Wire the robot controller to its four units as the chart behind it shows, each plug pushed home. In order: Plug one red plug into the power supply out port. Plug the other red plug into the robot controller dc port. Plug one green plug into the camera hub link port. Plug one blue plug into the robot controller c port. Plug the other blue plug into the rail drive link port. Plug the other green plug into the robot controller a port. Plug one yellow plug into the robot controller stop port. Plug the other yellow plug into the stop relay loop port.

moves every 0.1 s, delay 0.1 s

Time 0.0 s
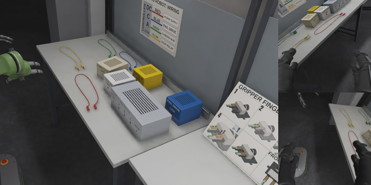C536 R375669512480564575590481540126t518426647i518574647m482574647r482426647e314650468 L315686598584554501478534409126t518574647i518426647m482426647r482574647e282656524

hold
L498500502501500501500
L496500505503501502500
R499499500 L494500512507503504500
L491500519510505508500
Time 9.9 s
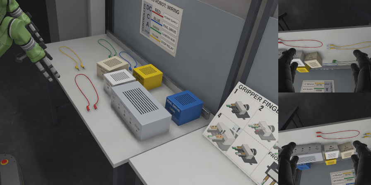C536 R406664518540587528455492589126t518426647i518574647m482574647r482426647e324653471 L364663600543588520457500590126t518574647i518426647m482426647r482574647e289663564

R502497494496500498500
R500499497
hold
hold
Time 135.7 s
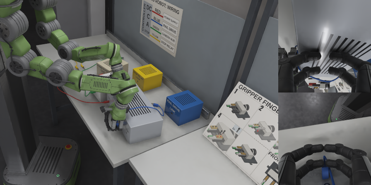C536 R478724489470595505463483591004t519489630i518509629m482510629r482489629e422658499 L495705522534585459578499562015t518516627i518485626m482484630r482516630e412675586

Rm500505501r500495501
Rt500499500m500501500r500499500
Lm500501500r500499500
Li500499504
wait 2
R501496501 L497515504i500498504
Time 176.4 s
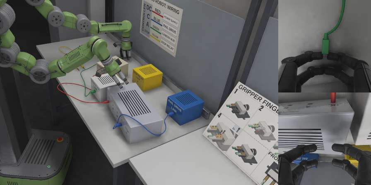C536 R490695542551586507467513593029t518477631i518523631m482523631r482477631e389676530 L488735683500600500468500595001t518509629i518491629m482494629r482506629e418659652

L499494499
L499489499
L499481499
L499473499
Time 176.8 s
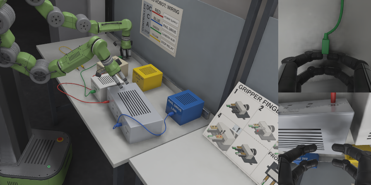C536 R490695542551586506467513593029t518477631i518523631m482523631r482477631e389676530 L489731683501600500468500595001t518509629i518491629m482494629r482506629e418658651

L498466499
L499464499
L499472499
L499481499e502494501
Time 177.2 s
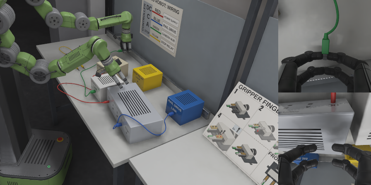C536 R490695542551586507467513593029t518477631i518523631m482523631r482477631e389676530 L489718683501600501468500595001t518509629i518491629m482494629r482506629e417656651

L499491499e502498501
L499497499e502498501
Le502498501
hold
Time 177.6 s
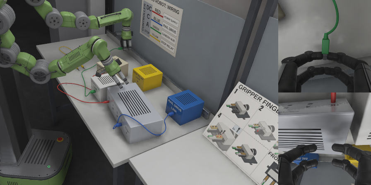C536 R490695542551586506467513593029t518477631i518523631m482523631r482477631e389676530 L489715683501600500468500595001t518509629i518491629m482494629r482506629e418655651

L498498498
R499498500502498502500 L499496495500500499500
R500496500505496504500 L501495489500501497500
R501492501510493508500 L502491479500501495500
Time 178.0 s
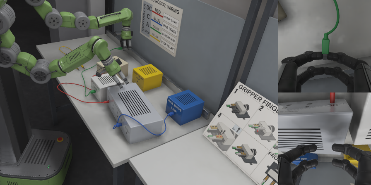C536 R490695542549586509465510593029t518477631i518523631m482523631r482477631e390676530 L489714682502600500468500595001t518509629i518491629m482494629r482506629e417655651

R502490502515489512500 L503487469500502493500
R504487502521485514500 L505483460500502490500
R505484503525483515500 L507481453500503488500
R504483504527482515500 L507479449500503487500
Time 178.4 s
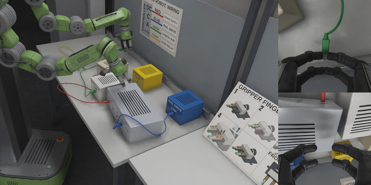C536 R491691545529588539449480584029t518477631i518523631m482523631r482477631e400668525 L491708668515599501471504596001t518509629i518491629m482494629r482506629e411659644

R504485505526483513500 L507479447500503487500
R503492507521488509500 L508480447499503487500
R501499511516492506500 L508481447498503487500
R499508517509496503500e509494497 L508483446496504488500e491511483
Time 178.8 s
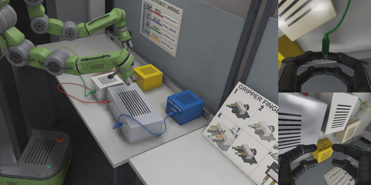C536 R492686548502571570440445558029t518477631i518523631m482523631r482477631e414654517 L496699644534594500477509597001t518509629i518492629m482494629r482506629e403665633

R499514520e502497503 L508485446494504489500e495510485
R498514517500500500500 L508487446493504490500
R499510511 L508489445492505491500
R499505505 L508491444490506492500
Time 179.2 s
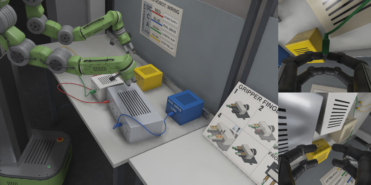C536 R492691556499568574440441554029t518477631i518523631m482523631r482477631e416653518 L500693620549587490485520597001t518509629i518492629m482494629r482506629e399669626

R499501501 L508492444489506493500
L508494444488506494500
L508496445486507494500
L508497447486507494500
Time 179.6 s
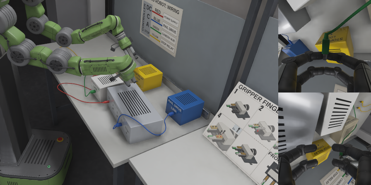C536 R492692557499568574440441554029t518477631i518523631m482523631r482477631e416654519 L505690594555578472496536593001t518509629i518492629m482494629r482506629e399670621

L507498449486506494500
L506498456488505495500
L504498465490504496500
L503498476493503496500
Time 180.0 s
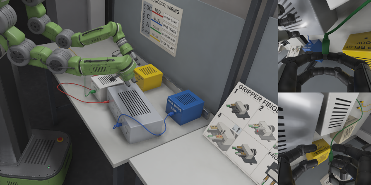C536 R492692557499568574440441554029t518477631i518523631m482523631r482477631e416654519 L509689571558566452508554584001t518509629i518492629m482494629r482506629e400671616

L501499487496502497500
L500499495
hold
L499500501499500500500
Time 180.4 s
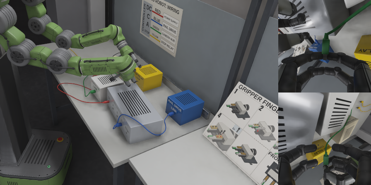C536 R492692557499568574440441554029t518477631i518523631m482523631r482477631e416654519 L509689567559563449511557582001t518509629i518492629m482494629r482506629e400672615

hold
L499499500
hold
hold
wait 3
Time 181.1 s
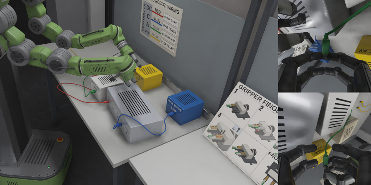C536 R492692557499568574440441554029t518477631i518523631m482523631r482477631e416654519 L509689567558563448510557581001t518509629i518492629m482494629r482506629e400672615

R498501504t500505500i500495500m500495500r500505500
R498503507500500501500t500505499i500495498m500495498r500505498
R498506510501501502500t500503500i500497500m500498500r500502500
R498508512t500501499i500497498m500497499r500503499
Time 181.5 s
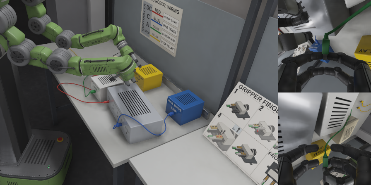C536 R492693559499567574441440554021t518482630i518519630m482519630r482481630e416654520 L509689567558563448510557581001t518509629i518492629m482494629r482506629e400672615

R498508512t500504497i500492496m500492496r500508496
R498506510t500499500i500498500m500499500r500501500
R498505507500500500500t500502499i500495498m500495498r500505498
R498504505t500498502i500504503m500503503r500496503 Li499522485
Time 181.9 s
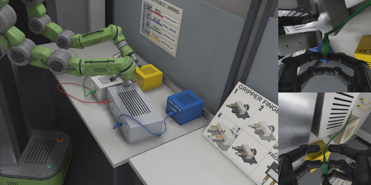C536 R492697564498567574442439554016t518483629i518514629m482516629r482485629e415656522 L509689567558563448510557581001t518509629i518492629m482494629r482506629e400672615

R499502503i500504502r500497502
Ri500504502
hold
Rt500504500i500497500m500497500r500503500
Rt500506500i500495500m500495500r500505500
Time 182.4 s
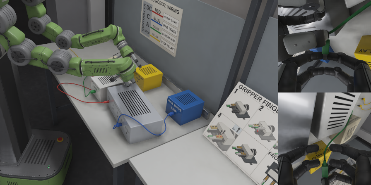C536 R492698564498567574442439554020t518482631i518518631m482517631r482482631e415657522 L509689567558563448510557581001t518509629i518492629m482494629r482506629e400672615

Rt500506500i500495500m500495500r500505500
Rt500504500i500495500m500495500r500505500
Rt500503500i500495500m500495500r500505500
Rt500503500i500495500m500495500r500505500
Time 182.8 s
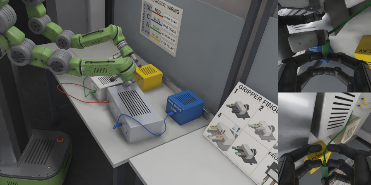C536 R492698564498567574442439554008t518488631i518513631m482512631r482487631e415657522 L509689567558563448510557581001t518509629i518492629m482494629r482506629e400672615

Rt500503500i500495500m500495500r500505500
Rt500504500i500495500m500495500r500505500
Rt500504500i500496500m500499500r500500499
Rt500502500i500499500m500498499r500502499
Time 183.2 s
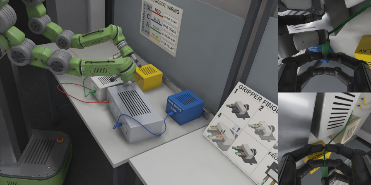C536 R492698564498567574442439554000t518492631i518507631m482508632r482491632e415657522 L509689567558563448510557581001t518509629i518492629m482494629r482506629e400672615

Rt500500499i500497498m500495497r500505497
Rt500500498 Li499522485
Li499522485
Li499522485
Li499522485
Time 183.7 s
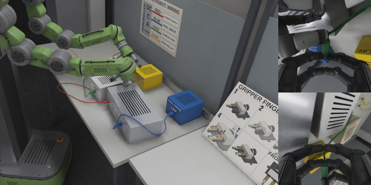C536 R492698564498567574442439554000t518492630i518505630m482508632r482491631e415657522 L509689567558563448511557581001t518509629i518492629m482494629r482506629e400672615

R498499501 Li499522485
Li499522485
Li499522485
Lt501485490i499522485
Li499522485
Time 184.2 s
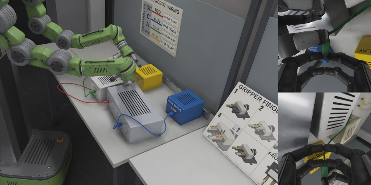C536 R492698564498567574442439554000t518492630i518505630m482508632r482491631e415657522 L509689567558563448511557581001t518509629i518492629m482494629r482506629e400672615

Li499522484
Rt500504498i500494496m500491495r500509495 Lt500492495i499512493m500512493r500488493
Rt500510494i500485490m500483488r500518489 L499499500500500500500t499500500i500501500m500501500r500499500
Rt500515489i500478482m500475480r500525480 Lt499501500i500499500m500499500r500501500
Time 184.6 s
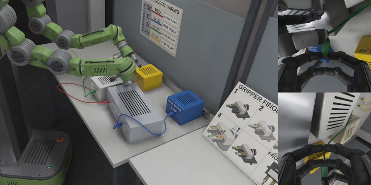C536 R492698564498567574442439554000t518493630i518505630m482508631r482491631e415657522 L509689567558563448511557581002t519509629i518491629m482494629r482506629e400672615

Rm500475480r500526480 Lt499501500m500498500r500502500
Rt500514490i500479483m500475480 Lt500502499i500499499m500498499r500502499
Lt500503500i500498500m500497500r500503500
Lt500509501i500491500m500490501r500510501
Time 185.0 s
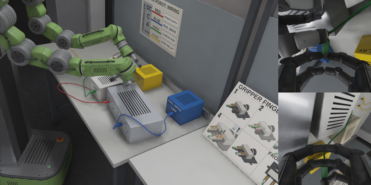C536 R492698565498567574442439554000t518494629i518504629m482507631r482492631e415657522 L509689567558563448511557581008t518513629i518489630m482492629r482508629e400672615

Lt500510501i500490500m500489501r500511501
Lt500505501i500493501m500491501r500509501
hold
hold
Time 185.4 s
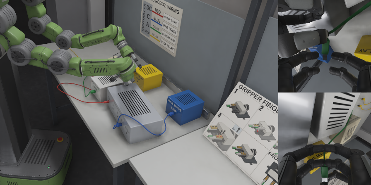C536 R492698564498567574442439554000t518494629i518504629m482507631r482492631e415657522 L509689567558563448511557581024t518520631i518480631m482481630r482519630e400672615

hold
L498498501r500501500
L496496503
L493493506
L489489508
